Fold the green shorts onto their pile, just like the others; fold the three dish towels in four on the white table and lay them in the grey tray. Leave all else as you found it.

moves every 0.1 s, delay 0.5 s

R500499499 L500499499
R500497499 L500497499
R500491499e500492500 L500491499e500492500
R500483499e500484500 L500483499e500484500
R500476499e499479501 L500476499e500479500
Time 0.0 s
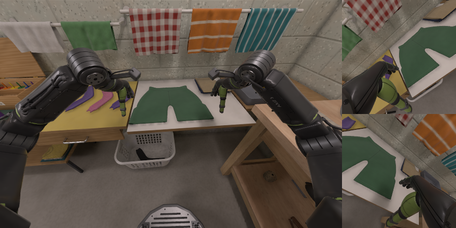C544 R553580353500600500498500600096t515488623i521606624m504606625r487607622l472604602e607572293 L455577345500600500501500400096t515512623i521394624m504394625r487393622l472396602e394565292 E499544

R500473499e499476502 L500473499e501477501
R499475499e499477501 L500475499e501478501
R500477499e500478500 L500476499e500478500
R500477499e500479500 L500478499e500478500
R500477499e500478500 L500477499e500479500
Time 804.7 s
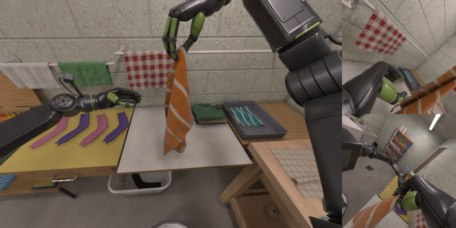C540 R506520335477597493407476473000t514545621i522555625m504556624r488552622l473554609e576525304 L465565348597521485485501401043t515482625i521425625m504425625r487424622l473422610e375566267 E500540

L501499499
hold
hold
hold
hold
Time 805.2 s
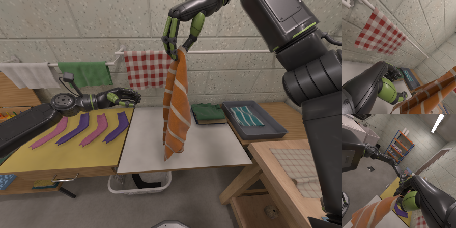C540 R506520335477597493408476469000t514545621i522555625m504556624r488552622l473554609e575525304 L465565348596521484484500401043t515482625i521425625m504425625r487424622l473422610e375566267 E500540

hold
hold
hold
hold
hold
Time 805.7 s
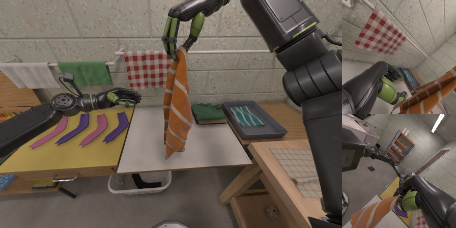C540 R506520335477597493408476469000t514545621i522555625m504556624r488552622l473554609e575525304 L465565348596521484484500401043t515482625i521425625m504425625r487424622l473422610e375566267 E500540

hold
hold
hold
hold
hold
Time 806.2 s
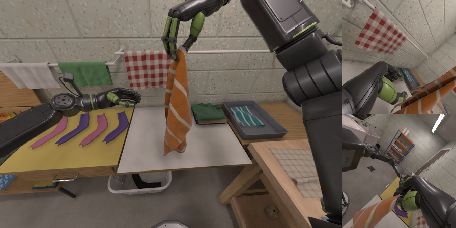C540 R506520335477597493408476469000t514545621i522555625m504556624r488552622l473554609e575525304 L465565348596521484484500401043t515482625i521425625m504425625r487424622l473422610e375566267 E500540

hold
hold
hold
hold
hold
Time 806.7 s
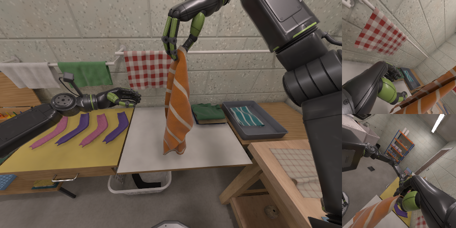C540 R506520335477597493408476469000t514545621i522555625m504556624r488552622l473554609e575525304 L465565348596521484484500401043t515482625i521425625m504425625r487424622l473422610e375566267 E500540

hold
hold
hold
hold
hold
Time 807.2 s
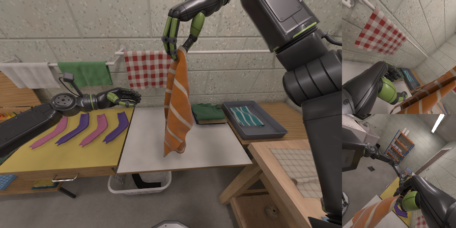C540 R506520335477597493408476469000t514545621i522555625m504556624r488552622l473554609e575525304 L465565348596521484484500401043t515482625i521425625m504425625r487424622l473422610e375566267 E500540

hold
hold
hold
hold
hold
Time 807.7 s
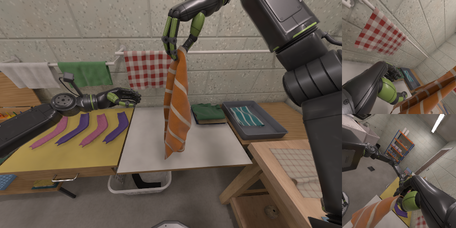C540 R506520335477597493408476469000t514545621i522555625m504556624r488552622l473554609e575525304 L465565348596521484484500401043t515482625i521425625m504425625r487424622l473422610e375566267 E500540

hold
hold
hold
hold
hold
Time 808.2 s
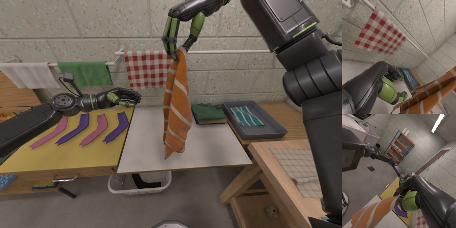C540 R506520335477597493408476469000t514545621i522555625m504556624r488552622l473554609e575525304 L465565348596521484484500401043t515482625i521425625m504425625r487424622l473422610e375566267 E500540

hold
hold
hold
hold
hold
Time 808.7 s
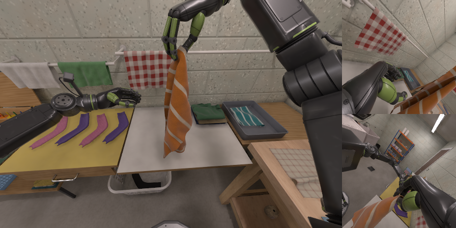C540 R506520335477597493408476469000t514545621i522555625m504556624r488552622l473554609e575525304 L465565348596521484484500401043t515482625i521425625m504425625r487424622l473422610e375566267 E500540

hold
hold
hold
hold
hold
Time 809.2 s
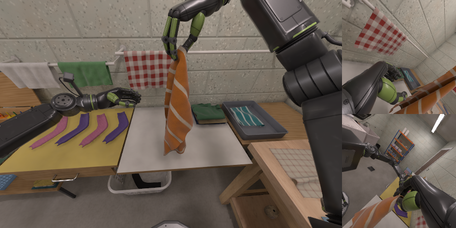C540 R506520335477597493408476469000t514545621i522555625m504556624r488552622l473554609e575525304 L465565348596521484484500401043t515482625i521425625m504425625r487424622l473422610e375566267 E500540

hold
hold
hold
hold
hold
